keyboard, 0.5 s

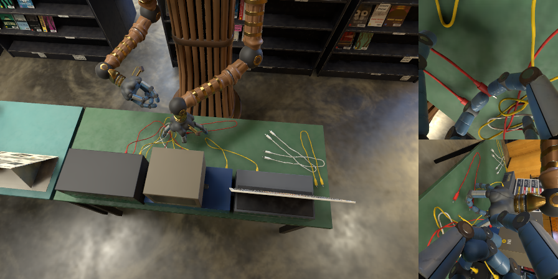R -304 1073 700, 83 40 -40, -18 -49 -86, 0, tips 0 16 155, 17 0 179, 0 -24 111, -17 0 179. L -167 1237 600, -1 100 0, 7 0 -100, 5, tips 0 13 161, 116 0 177, 1 -12 161, -116 0 177. Base. Camera 2061, -2 91 41, 100 3 0

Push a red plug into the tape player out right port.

R> d24 f12 s12 thumb 0 1 -2 L> d23 r34 s8 i3 q14 j8 x5
